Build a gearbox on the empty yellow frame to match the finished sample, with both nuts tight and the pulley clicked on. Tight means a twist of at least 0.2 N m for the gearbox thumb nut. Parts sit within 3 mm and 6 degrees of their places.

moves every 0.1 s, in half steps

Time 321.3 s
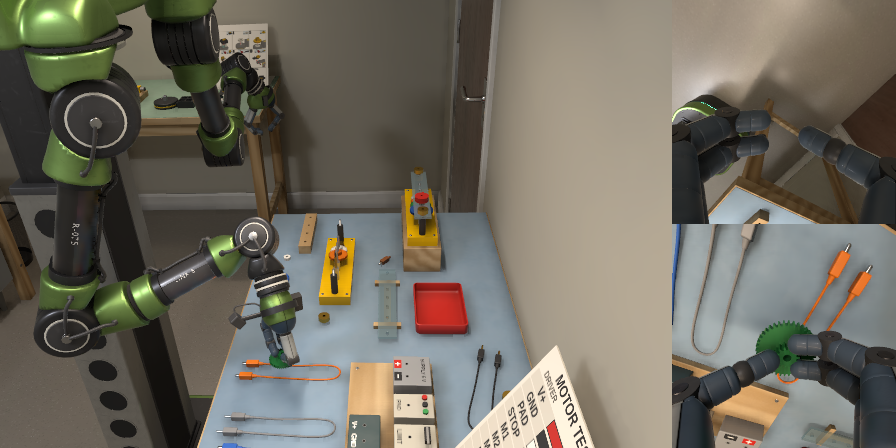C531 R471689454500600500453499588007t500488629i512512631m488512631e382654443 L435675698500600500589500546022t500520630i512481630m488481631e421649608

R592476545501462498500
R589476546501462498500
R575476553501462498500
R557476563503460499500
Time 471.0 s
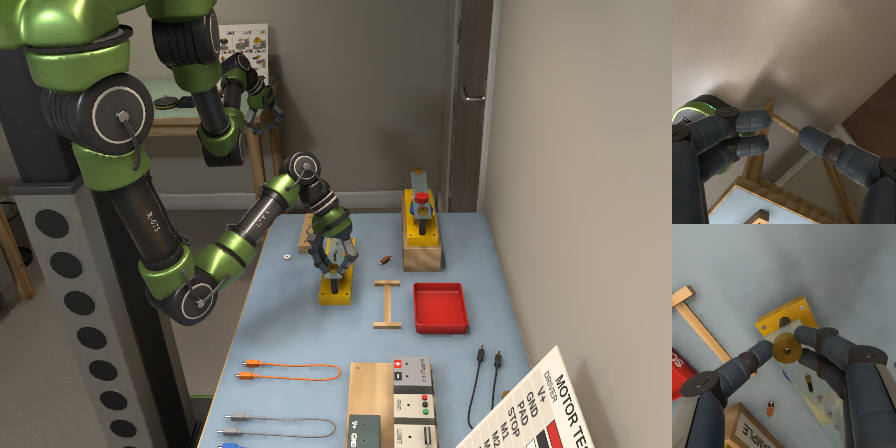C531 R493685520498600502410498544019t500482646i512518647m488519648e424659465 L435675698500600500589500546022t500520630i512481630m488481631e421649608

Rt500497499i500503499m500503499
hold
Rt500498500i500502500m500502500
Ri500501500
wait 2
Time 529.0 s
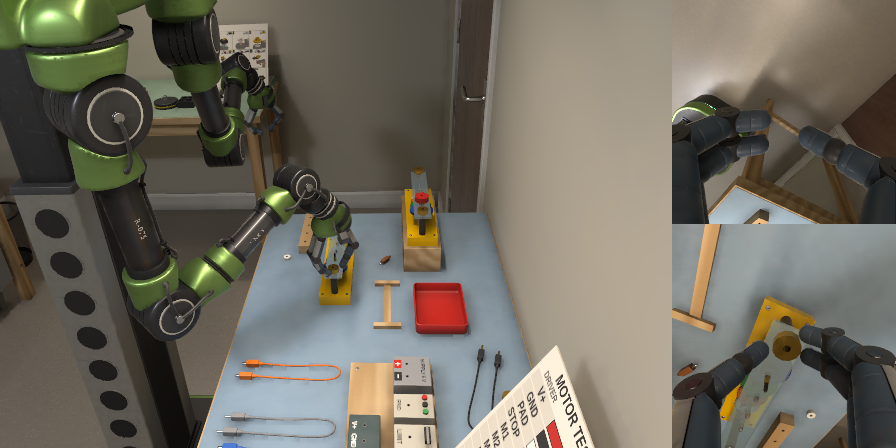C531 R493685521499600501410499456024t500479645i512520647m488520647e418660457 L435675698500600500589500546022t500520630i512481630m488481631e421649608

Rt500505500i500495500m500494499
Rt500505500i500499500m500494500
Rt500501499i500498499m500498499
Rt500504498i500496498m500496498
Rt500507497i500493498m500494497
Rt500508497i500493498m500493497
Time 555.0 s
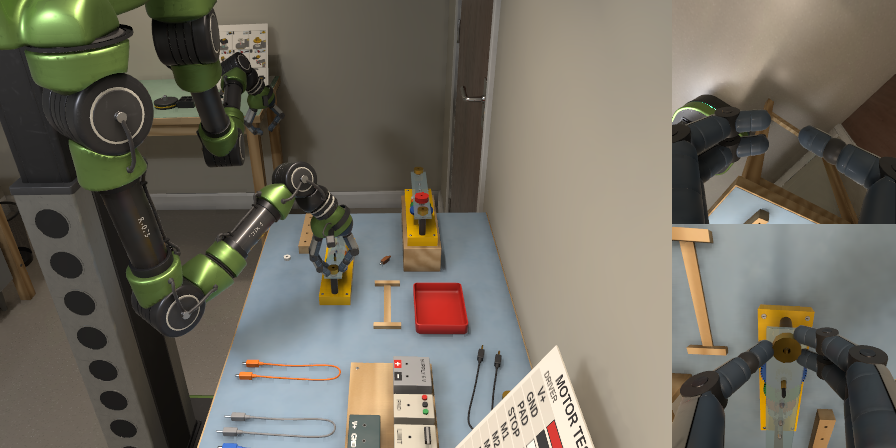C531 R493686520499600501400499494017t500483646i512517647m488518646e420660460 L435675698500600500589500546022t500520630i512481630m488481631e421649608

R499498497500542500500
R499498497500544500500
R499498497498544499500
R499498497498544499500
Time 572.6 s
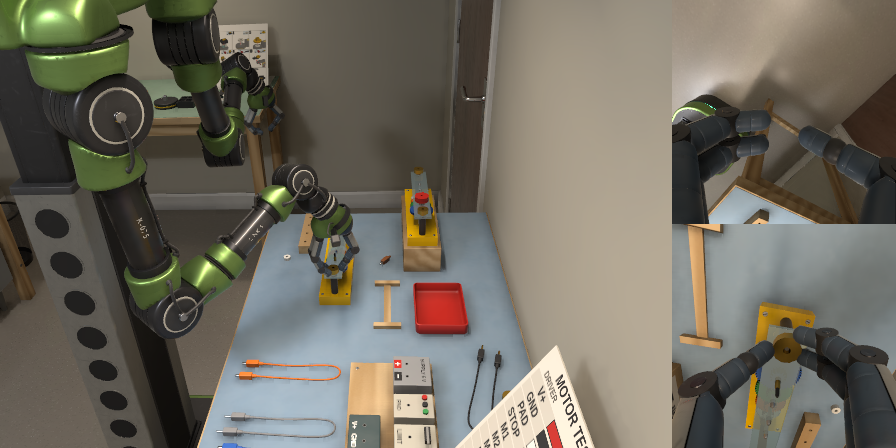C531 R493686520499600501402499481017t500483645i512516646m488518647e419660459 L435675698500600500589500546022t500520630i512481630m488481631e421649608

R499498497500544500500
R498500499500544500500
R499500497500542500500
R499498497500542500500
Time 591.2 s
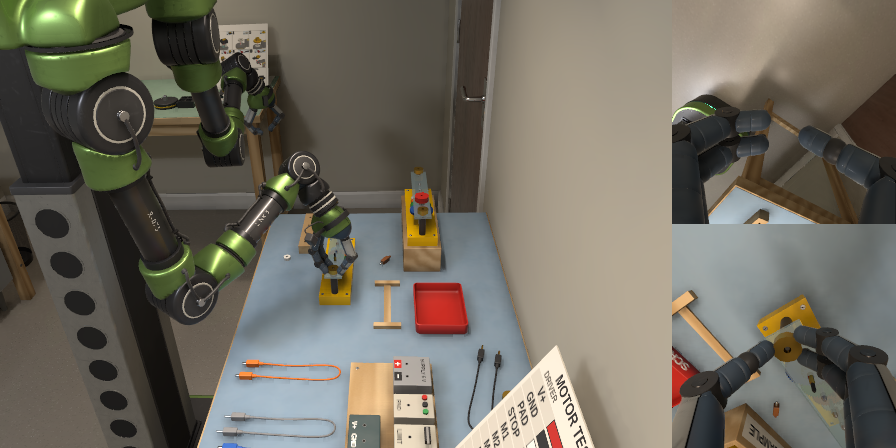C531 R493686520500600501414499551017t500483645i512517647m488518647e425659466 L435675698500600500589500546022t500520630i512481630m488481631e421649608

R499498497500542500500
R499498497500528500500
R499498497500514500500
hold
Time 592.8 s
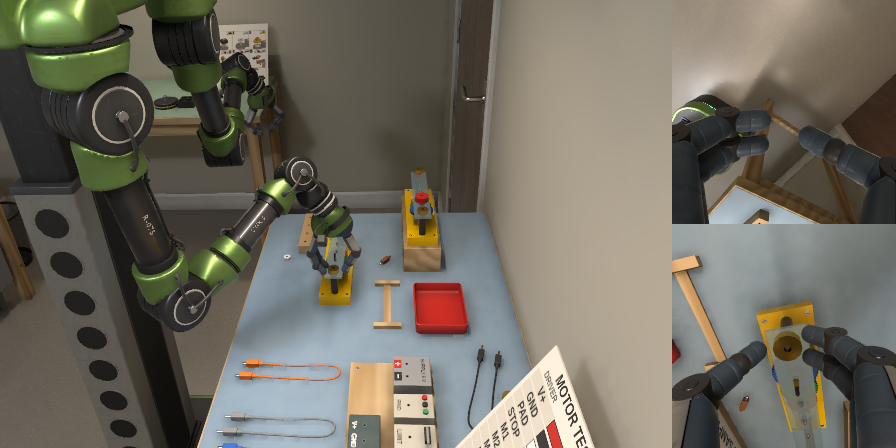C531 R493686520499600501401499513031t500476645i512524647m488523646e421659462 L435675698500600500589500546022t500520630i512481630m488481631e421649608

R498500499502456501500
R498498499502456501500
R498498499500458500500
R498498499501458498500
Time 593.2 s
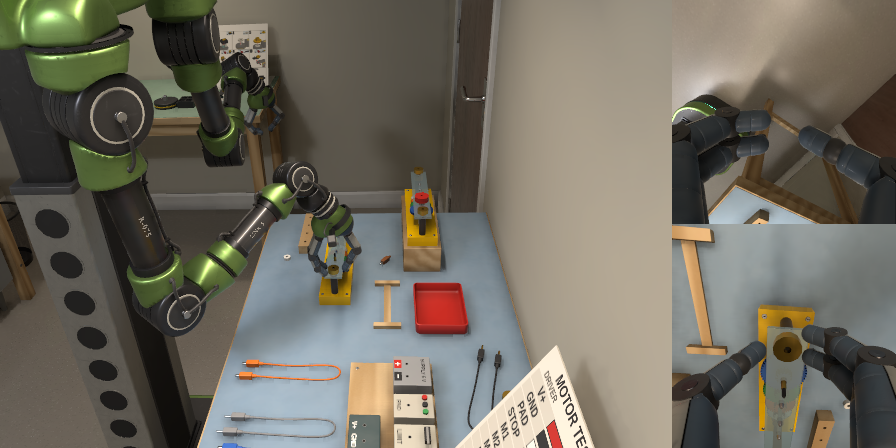C531 R493686520499600500401499487031t500475645i512524647m488523646e420660459 L435675698500600500589500546022t500520630i512481630m488481631e421649608

R498498499501456498500
R498500499502456501500
R498500499502460501500
R498500499500472500500
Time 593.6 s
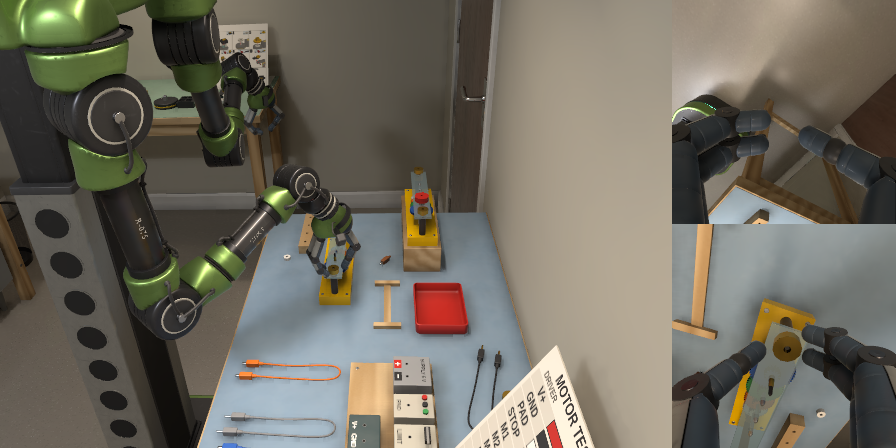C531 R493686521498600500408499462031t500475645i512524647m488523646e418660458 L435675698500600500589500546022t500520630i512481630m488481631e421649608

hold
hold
hold
hold
Rt500505500i500494499m500496500
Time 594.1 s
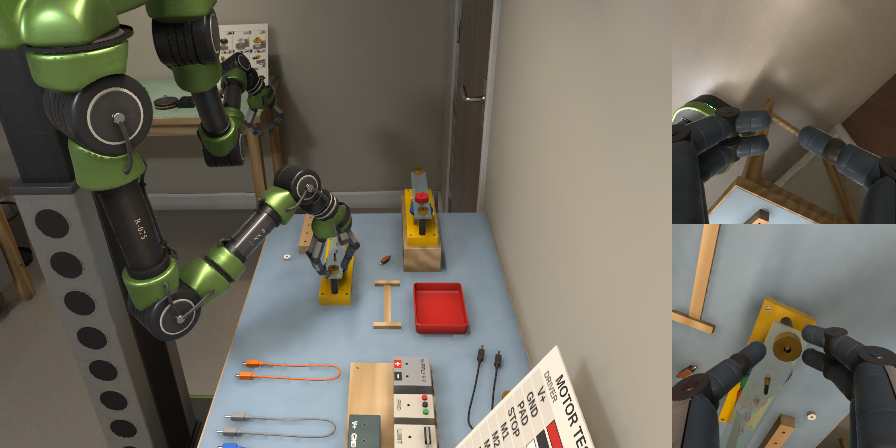C531 R493686521499600500410499456031t500475645i512524647m488523646e418660457 L435675698500600500589500546022t500520630i512481630m488481631e421649608

hold
Rm500496500
Rt500505500i500495500m500496500
Rm500496500
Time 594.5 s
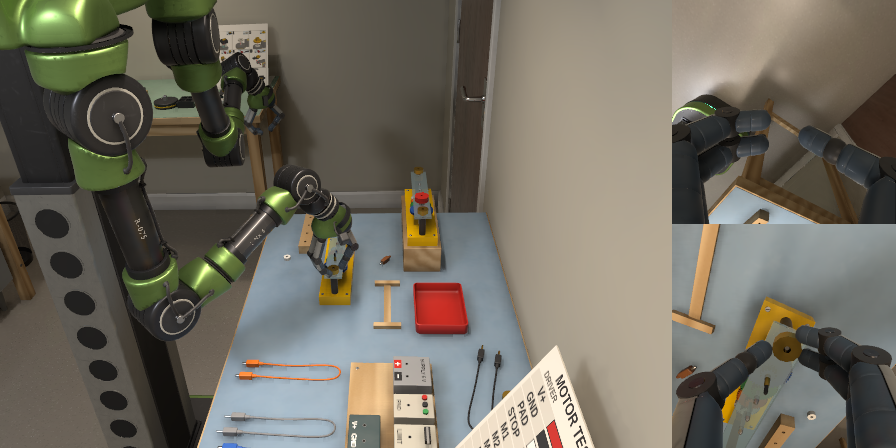C531 R493686521499600500410499456020t500482645i512518647m488519646e418660457 L435675698500600500589500546022t500520630i512481630m488481631e421649608

Rt500505500i500501500m500501500
Rt500501499i500499499m500499499
Rt500504498i500496498m500496499
Rt500507497i500492498m500493498
Rm500493498
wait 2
R499498497500514500500
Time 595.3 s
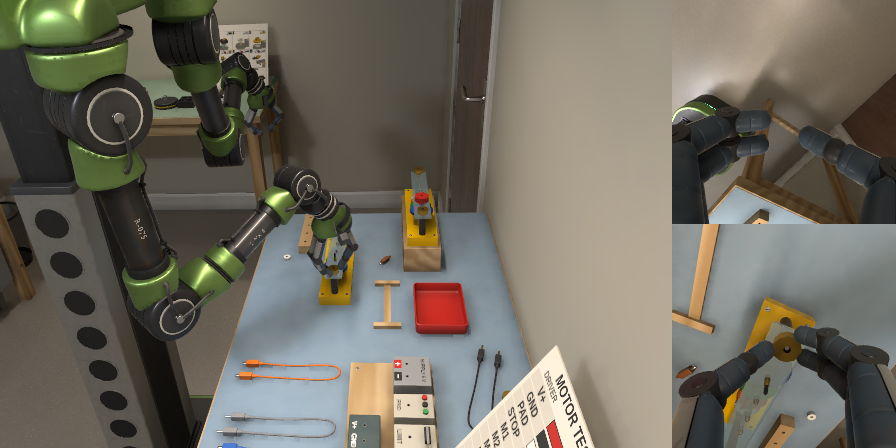C531 R493686521499600500410499456017t500483645i512517646m488518646e418660457 L435675698500600500589500546022t500520630i512481630m488481631e421649608

R499498497500528500500
R499498497501540498500
R499498497501544498500
R499498497500544500500
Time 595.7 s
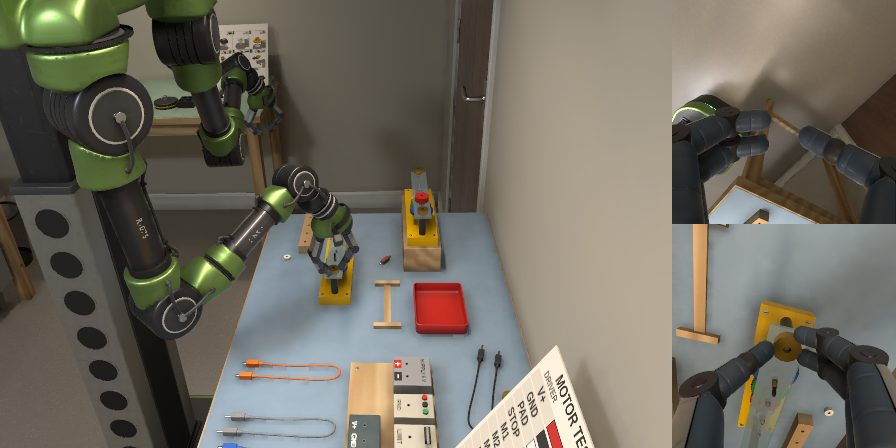C531 R493686520499600501403499475017t500483645i512517646m488518646e419660458 L435675698500600500589500546022t500520630i512481630m488481631e421649608

R499498497500544500500
R499498497500544500500
R498498499500544500500i500496499
R500498500500544500500i500496498m500493498
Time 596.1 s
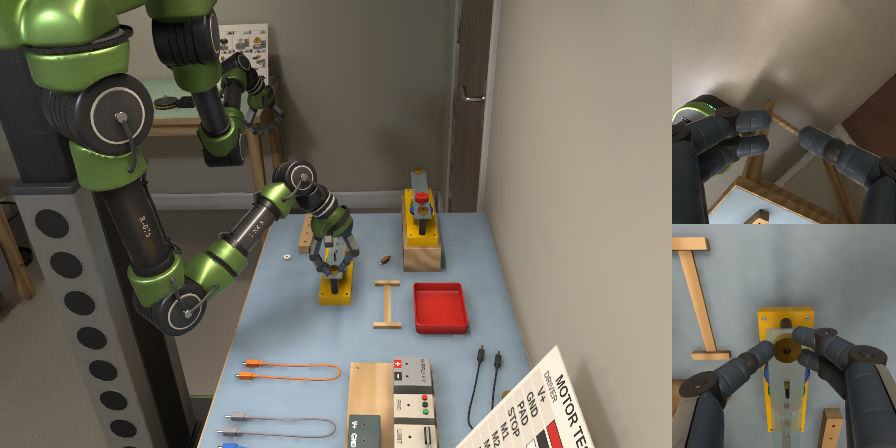C531 R493686520499600501400499501017t500483645i512516646m488518646e420660460 L435675698500600500589500546022t500520630i512481630m488481631e421649608

R500498500500542500500
R500498500500534500500
R500498500501524498500t500507498
R500498500501518498500
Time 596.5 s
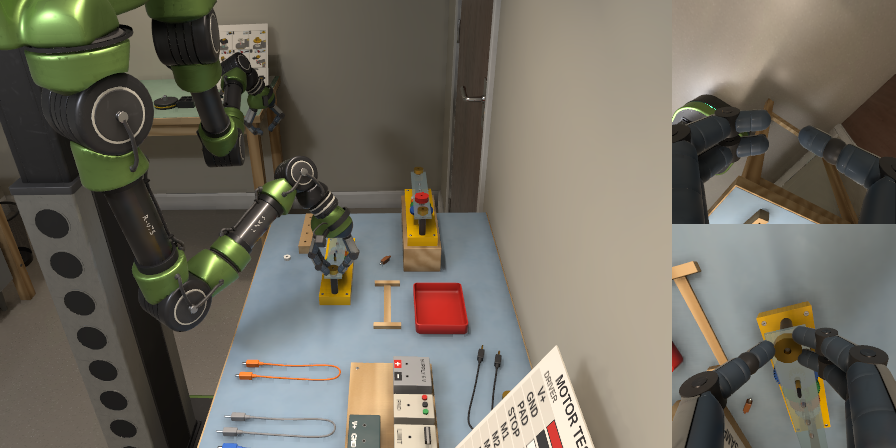C531 R493686520499600501402499522017t500484645i512516646m488519646e422659462 L435675698500600500589500546022t500520630i512481630m488481631e421649608

R499498502500516500500
R498500499500496500500
hold
hold
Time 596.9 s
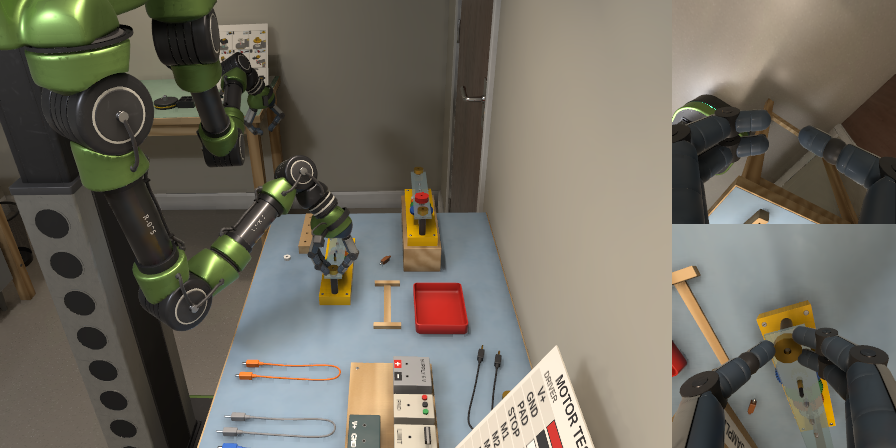C531 R493686520500600501403499524016t500484645i512516646m488519646e422659462 L435675698500600500589500546022t500520630i512481630m488481631e421649608

hold
hold
R500498500500486500500t500504499i500498500m500496499
R500500500500470500500t500501500i500499500m500499500
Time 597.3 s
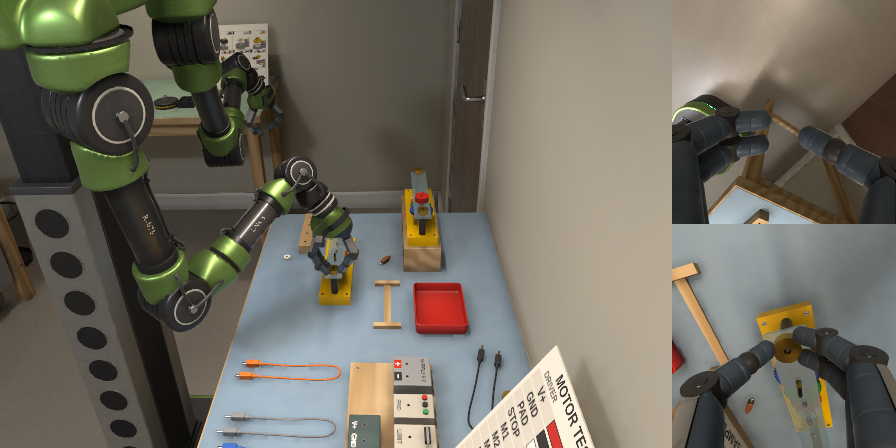C531 R493686520500600501402499521017t500484645i512516646m488519646e422659462 L435675698500600500589500546022t500520630i512481630m488481631e421649608

R500500500500460500500t500499500i500501500m500501500
R500500500500458500500t500497500i500502500m500503500
R499500502500458500500t500496500i500504500m500504500
R498498499501458498500t500496500i500504500m500504500
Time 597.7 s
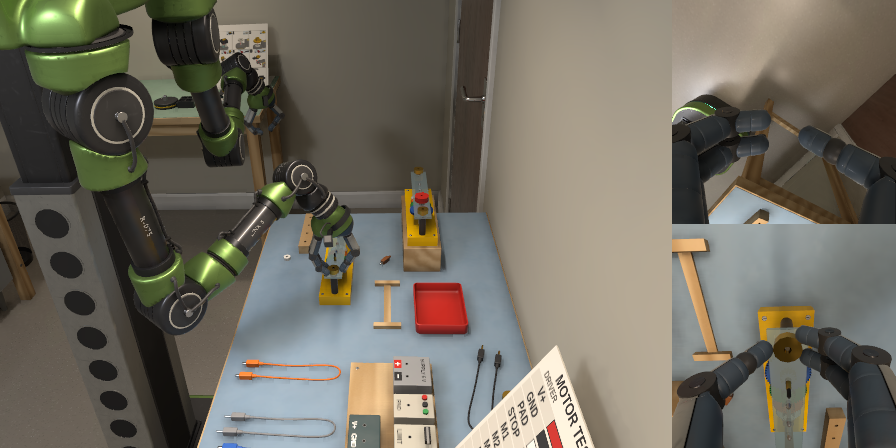C531 R493686520499600500400499496022t500481645i512519646m488521647e420660460 L435675698500600500589500546022t500520630i512481630m488481631e421649608

R498498499501456498500m500502500
R500498500501456498500t500497500
R499500502500458500500i500501500
R498502499500460500500t500498500i500501500
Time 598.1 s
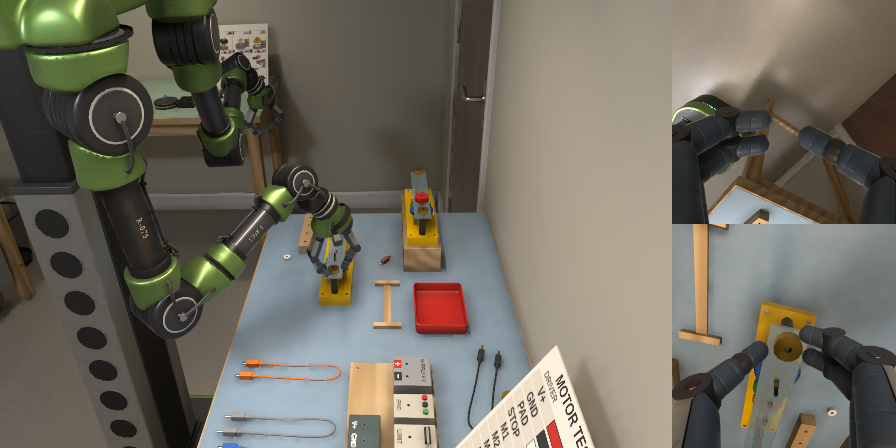C531 R493686521500600500404500470029t500477645i512522646m488524647e419660458 L435675698500600500589500546022t500520630i512481630m488481631e421649608

R498500499502472501500i500501500
Rt500499500i500501500
Ri500501500
hold
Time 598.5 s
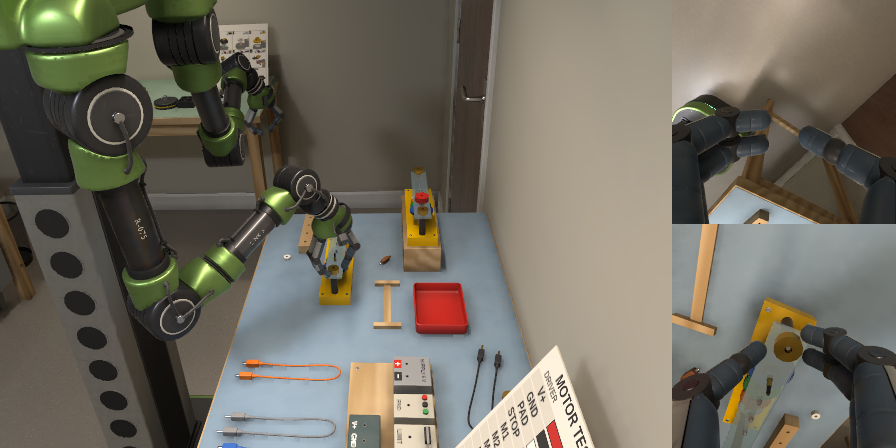C531 R493686521499600501409499459031t500476645i512523647m488524647e418660457 L435675698500600500589500546022t500520630i512481630m488481631e421649608

hold
Rt500505500i500495500m500495500
hold
Rt500505500i500495500m500495500
Rt500505500i500498500m500495500
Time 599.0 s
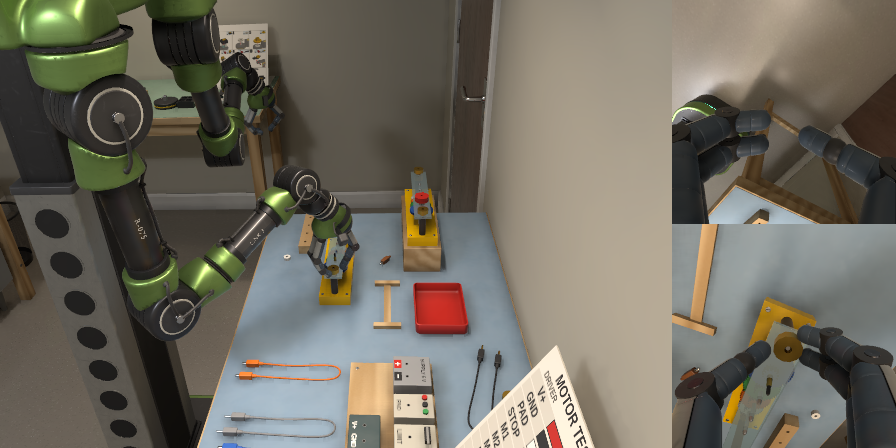C531 R493686521499600501409499459023t500480645i512520647m488520647e418660457 L435675698500600500589500546022t500520630i512481630m488481631e421649608

Rt500505500i500501500m500499500
Rt500505500i500501500
Rt500503499i500496499m500496499
Rt500509496i500489497m500489497
Rt500515492i500484494m500484494
Rt500516492m500484494
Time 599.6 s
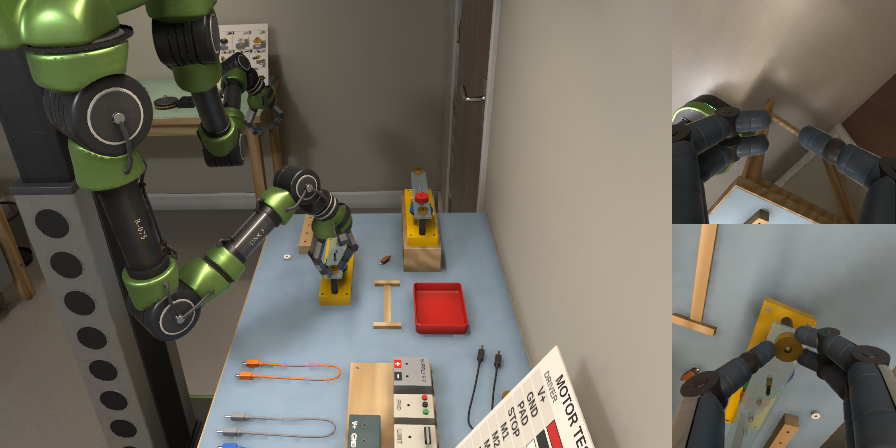C531 R493686521499600501409499459016t500484645i512517646m488518647e418660457 L435675698500600500589500546022t500520630i512481630m488481631e421649608

Rt500511496i500491497m500489496
Rt500510496
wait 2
R499500497500506500500
R499500497500514500500
R499500497500520500500
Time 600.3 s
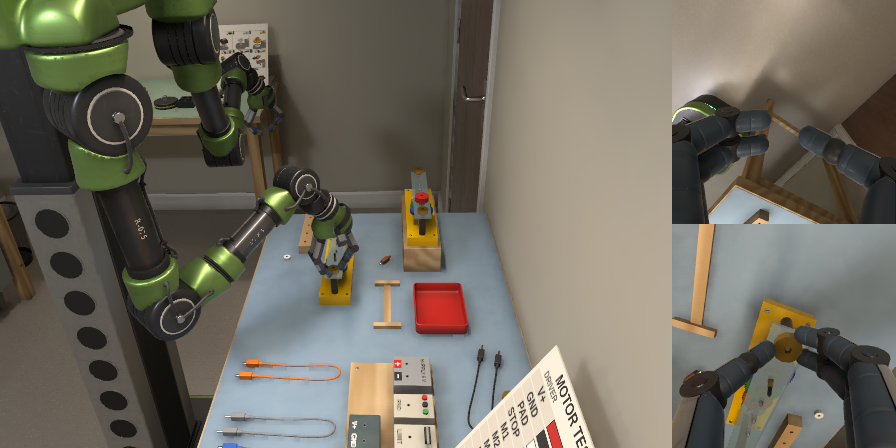C531 R493686520499600501407499464016t500484645i512517646m488518647e418660457 L435675698500600500589500546022t500520630i512481630m488481631e421649608

R501500498500522500500
R500500500498522499500
R498500499498522499500t500512496i500490497m500488496
R498500499500522500500t500514494i500489496m500486495
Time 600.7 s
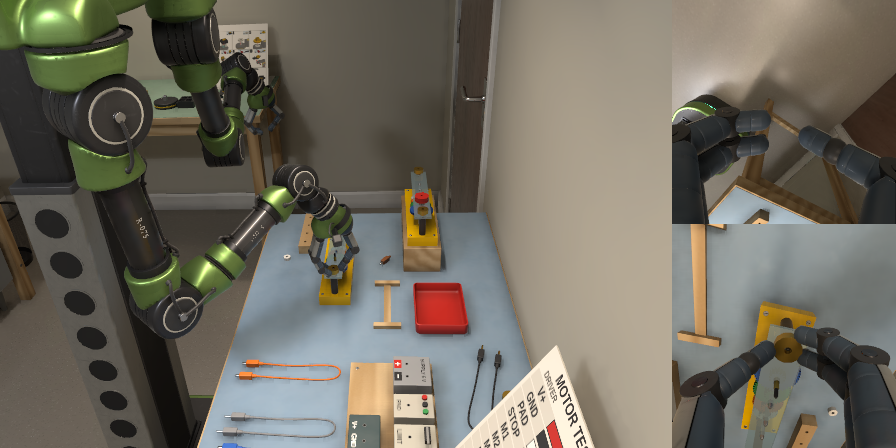C531 R493686520499600500403499476016t500484644i512517646m488518647e419660458 L435675698500600500589500546022t500520630i512481630m488481631e421649608

R498500499501522498500t500515493i500487495m500485494
R498500499501522498500
R498498499500522500500t500515494
R500498500500518500500i500488496
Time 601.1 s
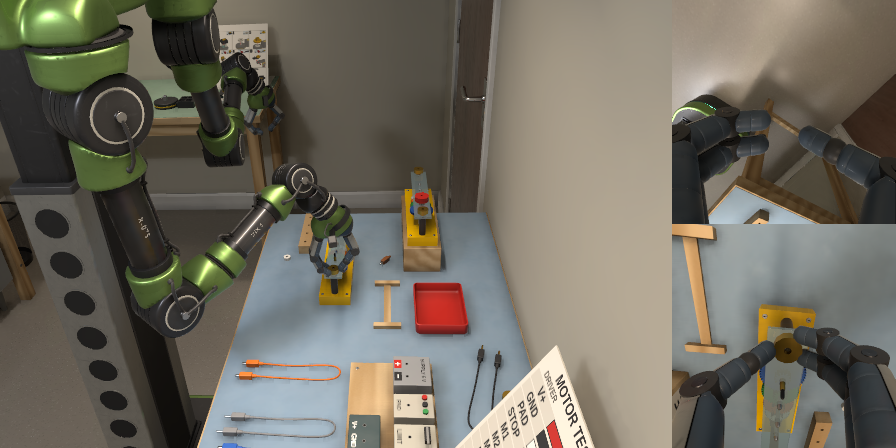C531 R493686520499600501401499488016t500485644i512517646m488518646e419660459 L435675698500600500589500546022t500520630i512481630m488481631e421649608

R500498500500514500500
R500498500500510500500
R498498499500508500500
R498498499500508500500
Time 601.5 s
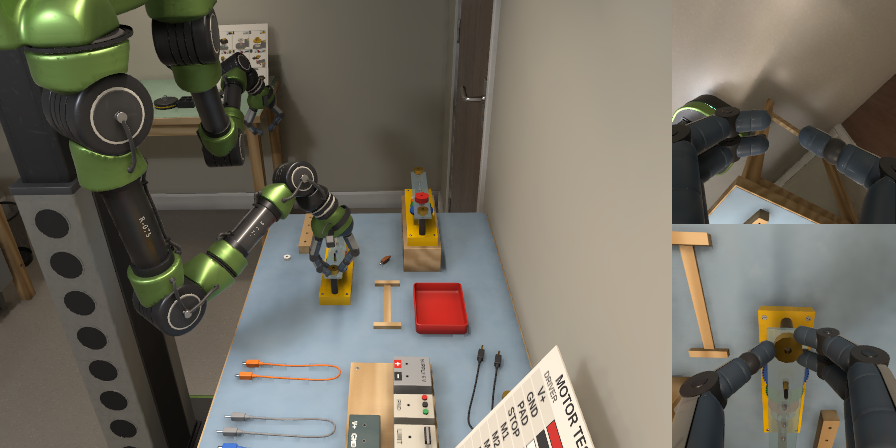C531 R493686520499600500400499494016t500484644i512517646m488518646e420660460 L435675698500600500589500546022t500520630i512481630m488481631e421649608

R498498499501508498500
R498498499501508498500
R498498499500508500500
R500498500500508500500
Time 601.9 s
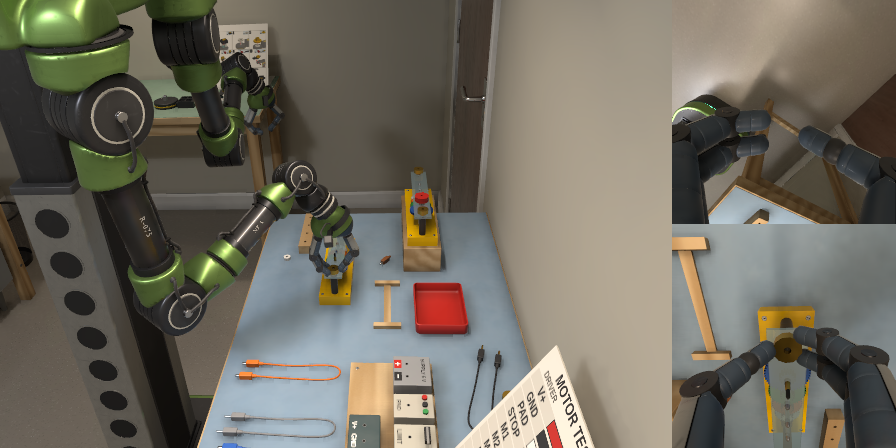C531 R493686520499600500400499499016t500484644i512517646m488518646e420660460 L435675698500600500589500546022t500520630i512481630m488481631e421649608

R500498500500508500500
R500498500500508500500
R498498499500510500500
R498498499500514500500
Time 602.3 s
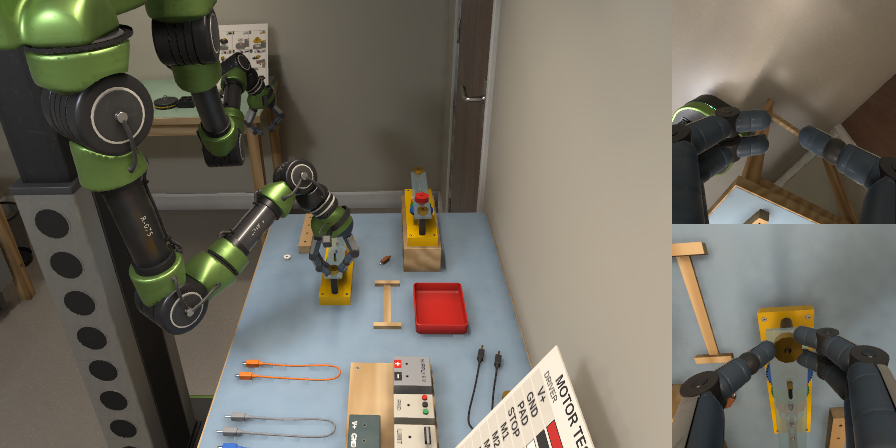C531 R493686520499600500400499504016t500484644i512517646m488518646e421659461 L435675698500600500589500546022t500520630i512481630m488481631e421649608

R500498500501518498500
R500498500501522498500
R500498500500522500500
R500498500500522500500
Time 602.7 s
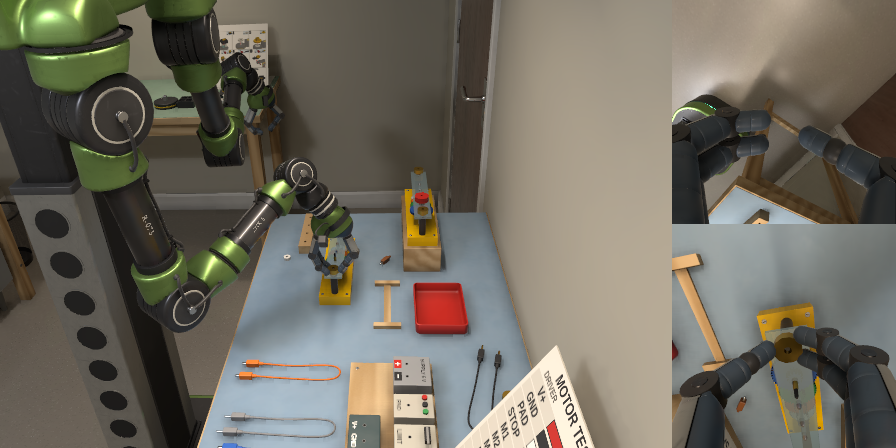C531 R493686520499600500401499515016t500485644i512517646m488518646e421659462 L435675698500600500589500546022t500520630i512481630m488481631e421649608

R500498500500522500500
R500498500500518500500
R500498500500514500500
R500498500501510498500
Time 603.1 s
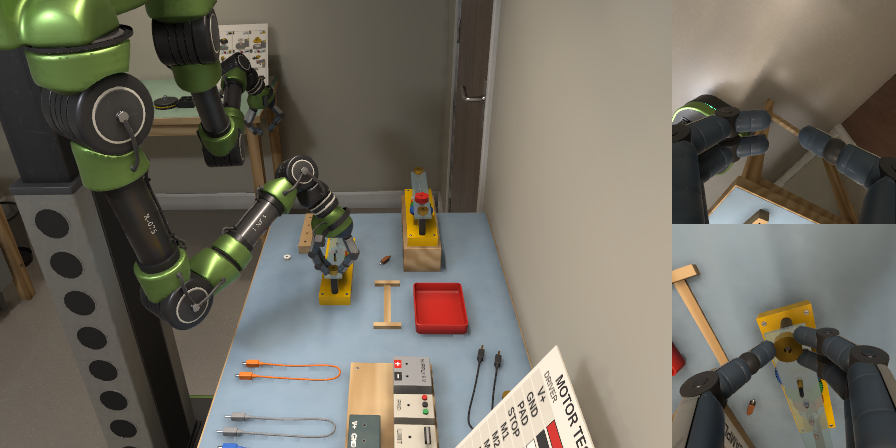C531 R493686520499600500403499525016t500485644i512517646m488518646e422659463 L435675698500600500589500546022t500520630i512481630m488481631e421649608

R498498499501510498500
R499498497500510500500
R499498497500510500500
R499498497500514500500
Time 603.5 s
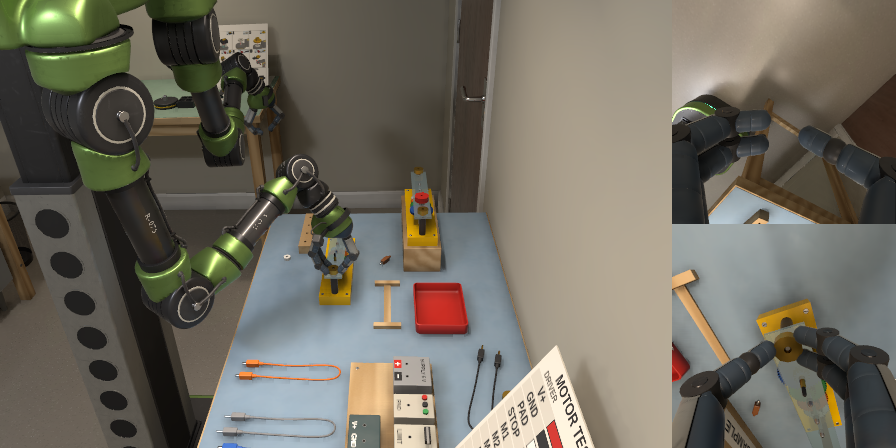C531 R493686520499600500405499530016t500484644i512517646m488518646e423659464 L435675698500600500589500546022t500520630i512481630m488481631e421649608

R498498499500518500500
R498498499500522500500
R496498498500522500500
R496498498500522500500
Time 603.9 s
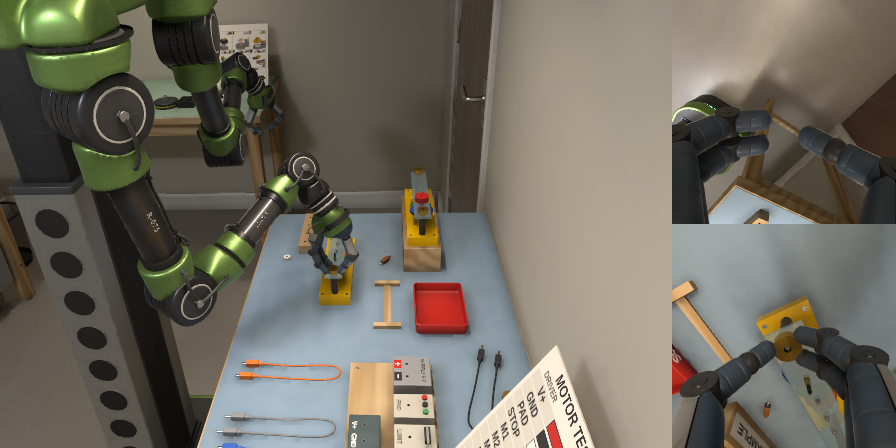C531 R493686520499600500409499541016t500484644i512517646m488517646e424659465 L435675698500600500589500546022t500520630i512481630m488481631e421649608

R498498499500522500500
R498498499500518500500
R498498499501514498500
R496498498501510498500
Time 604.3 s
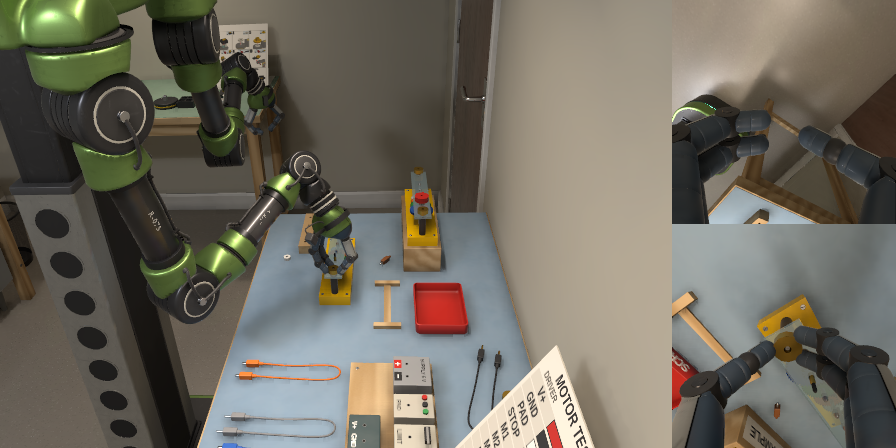C531 R493686520500600501413499550016t500484645i512517646m488517646e425658466 L435675698500600500589500546022t500520630i512481630m488481631e421649608

R498498499500510500500
R498498499500510500500
R498498499500510500500
R498500499500512500500
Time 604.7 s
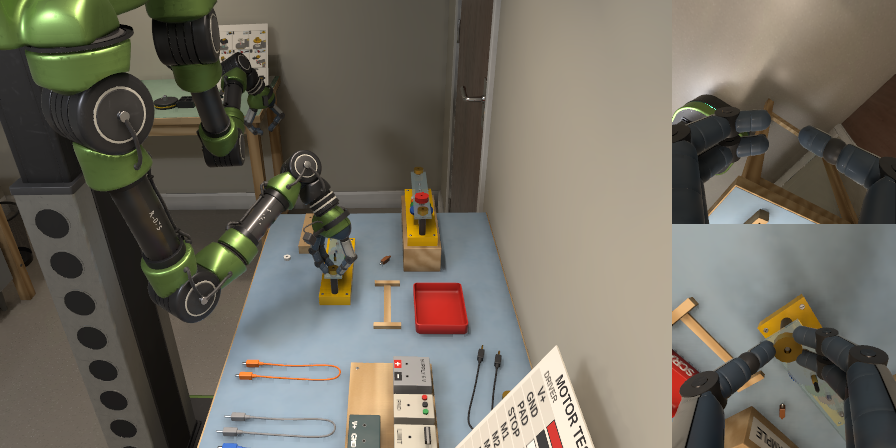C531 R493686520500600500416500554015t500484645i512516646m488517646e425658467 L435675698500600500589500546022t500520630i512481630m488481631e421649608

R498500499500518500500
R498498499500520500500
R497498501500522500500
hold
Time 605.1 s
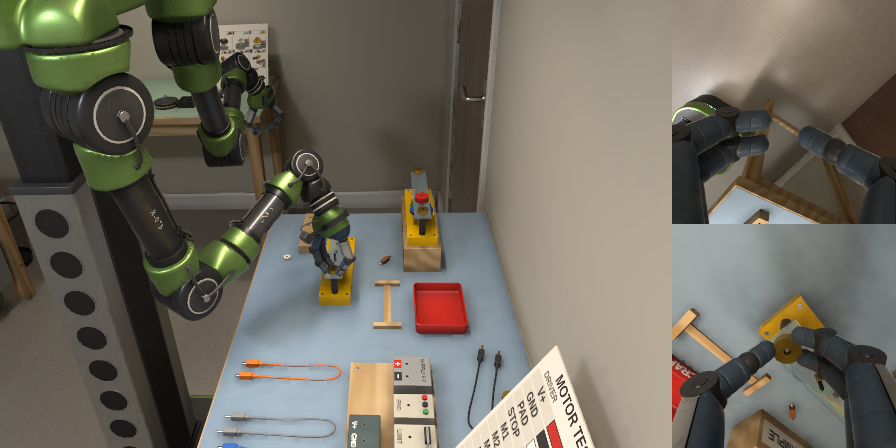C531 R492686519500600500423499563015t500484645i512515646m488518646e426658468 L435675698500600500589500546022t500520630i512481630m488481631e421649608

hold
hold
R499498502501502498500
hold
hold
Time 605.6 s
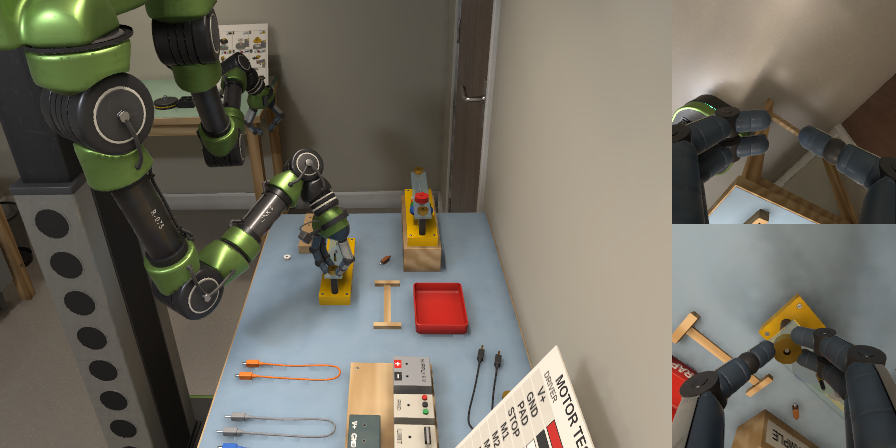C531 R492686519500600500424500565015t500484645i512514646m488518646e426658468 L435675698500600500589500546022t500520630i512481630m488481631e421649608

hold
R498500499500500500500
hold
Ri500492496
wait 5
R500498500500486500500t500511495i500494498m500489496
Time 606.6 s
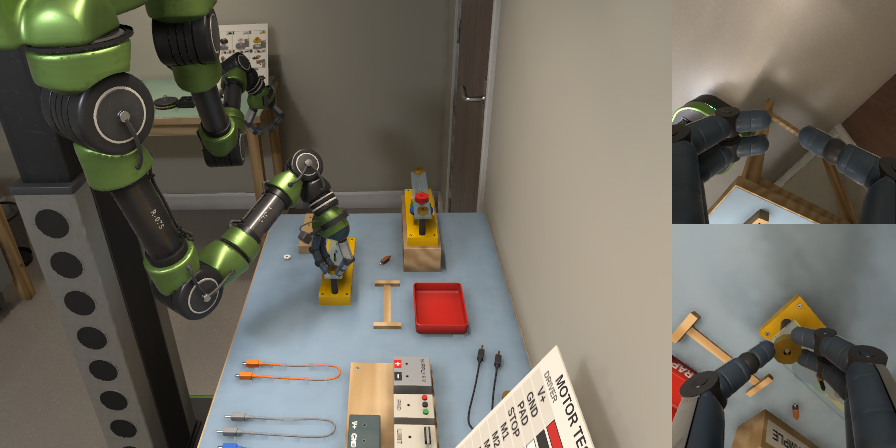C531 R492686519500600500424500564015t500484645i512514645m488518646e426658468 L435675698500600500589500546022t500520630i512481630m488481631e421649608

R501498503502470501500t500503499i500498500m500497499
R501498503502458501500t500499500i500501500m500501500
R501498503500454500500t500498500i500502500m500502500
R501500503500452500500t500497500i500503499m500504500
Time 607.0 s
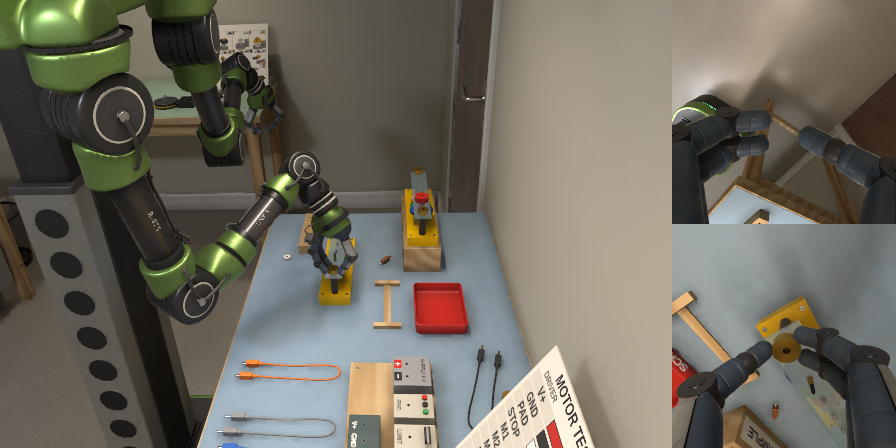C531 R493686520499600500410499544020t500481645i512517646m488519646e425659466 L435675698500600500589500546022t500520630i512481630m488481631e421649608

R501500503500452500500t500497500i500504500m500504500
R500500500503454499500t500497500
R498500499503454499500i500502500m500501500
R499500497502454501500
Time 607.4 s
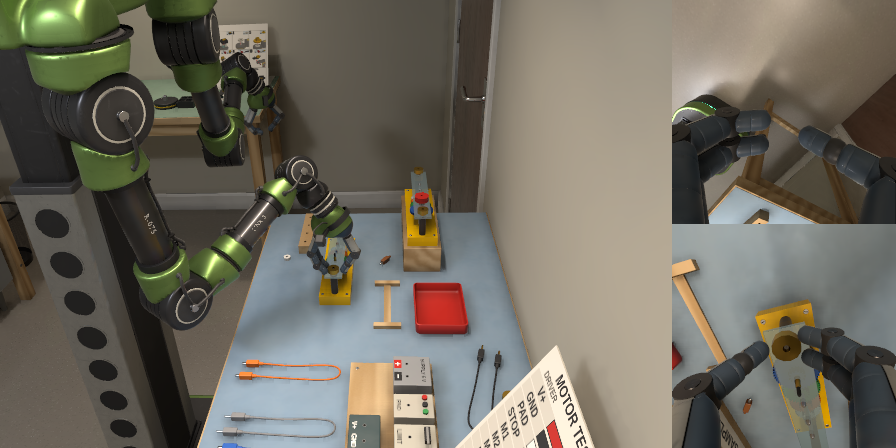C531 R493686521499600501402499518026t500478645i512521646m488523646e422659463 L435675698500600500589500546022t500520630i512481630m488481631e421649608

R499500497500452500500t500499500
R501500498500454500500t500498500i500501500m500501500
R500498500501454498500i500502500
R498498499503454499500i500502501
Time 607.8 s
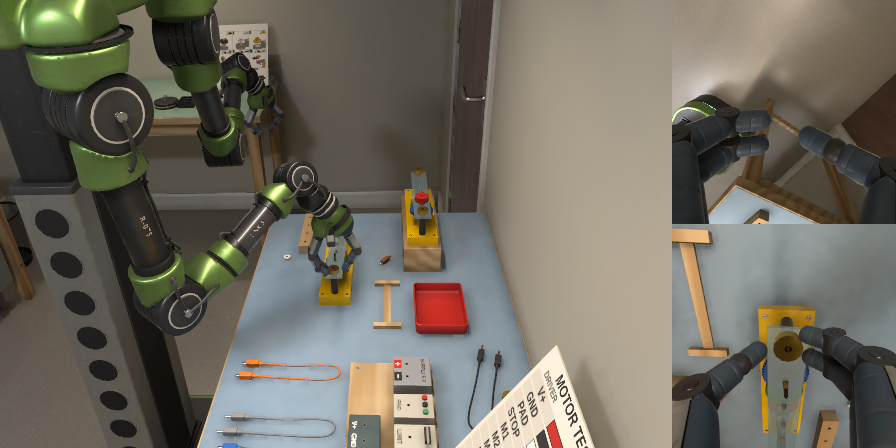C531 R493686521499600500401499489029t500476645i512522646m488523646e420660460 L435675698500600500589500546022t500520630i512481630m488481631e421649608

R498498499502454501500
R500498500500454500500
R500498500500456500500
R500500500501468498500
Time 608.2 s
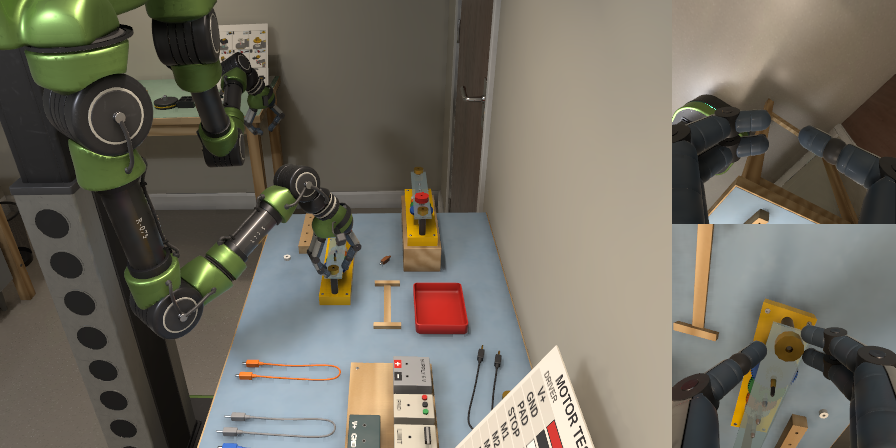C531 R493686521499600500407499463030t500476645i512523647m488523646e419660458 L435675698500600500589500546022t500520630i512481630m488481631e421649608

hold
hold
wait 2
Rt500504500i500495500m500496500
hold
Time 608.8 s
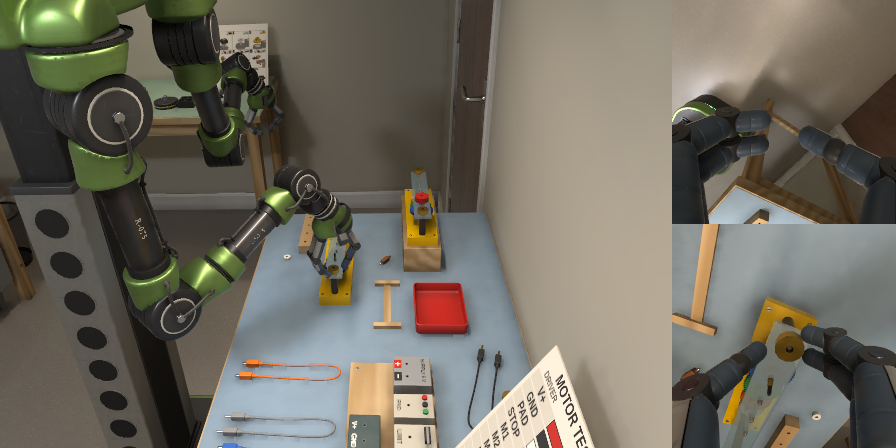C531 R493686521499600500409499459029t500477645i512522647m488523646e418660458 L435675698500600500589500546022t500520630i512481630m488481631e421649608

Ri500495500m500496500
Rt500504500i500500499m500495500
Rt500504500i500501499
Ri500501500m500501500
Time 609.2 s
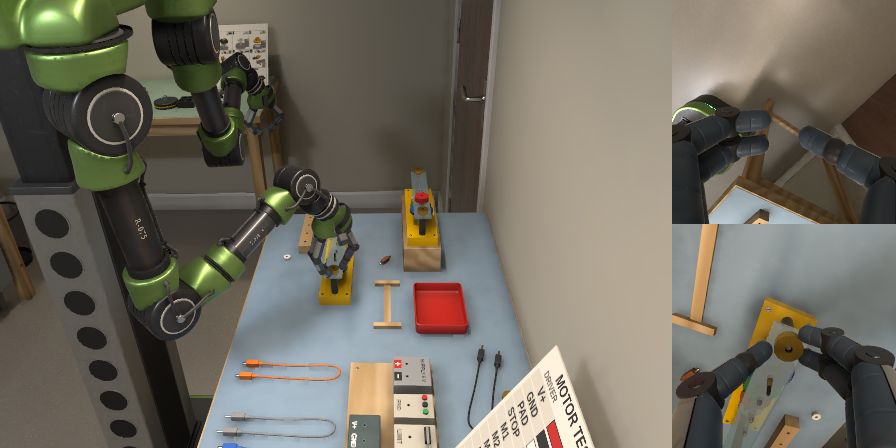C531 R493686521499600500409499459021t500482645i512521646m488519647e418660458 L435675698500600500589500546022t500520630i512481630m488481631e421649608

Rt500504501m500501500
Rt500504500
Rt500504500
Rt500506497i500493498m500493498
Rt500513494i500487496m500486496
Rt500519490i500482494m500482493
hold
Rt500519491m500483494
R498498499500502500500
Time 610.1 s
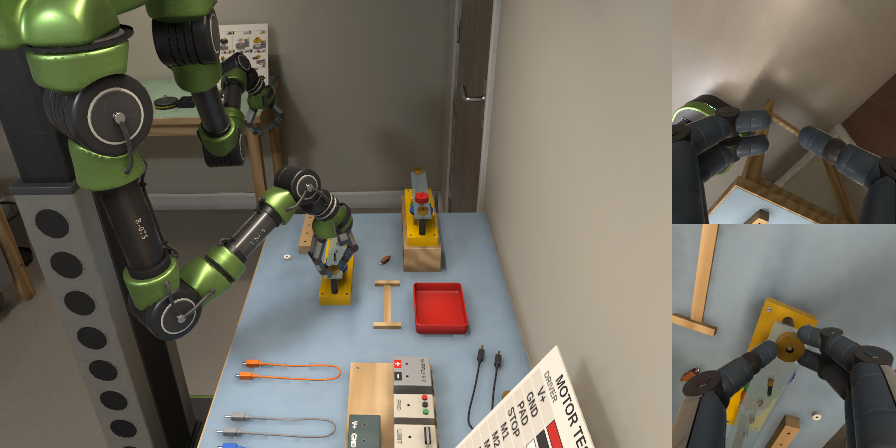C531 R493686521499600500409499459016t500486644i512520646m488518646e418660458 L435675698500600500589500546022t500520630i512481630m488481631e421649608

R499498497500508500500
R497498497500518500500
R497498497500524500500
R497498497500526500500
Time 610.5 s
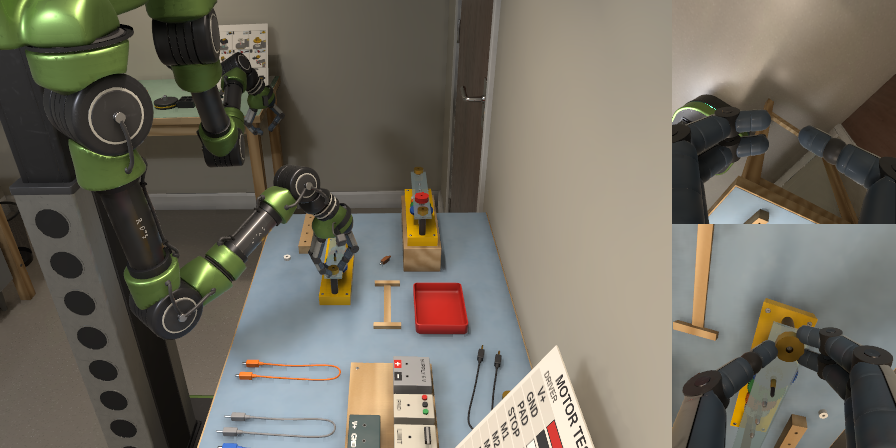C531 R493686521499600500406499465015t500486644i512519646m488518646e419660458 L435675698500600500589500546022t500520630i512481630m488481631e421649608

R496498498500526500500
R496498498500528500500
R497498497501528498500
R497498497501526498500
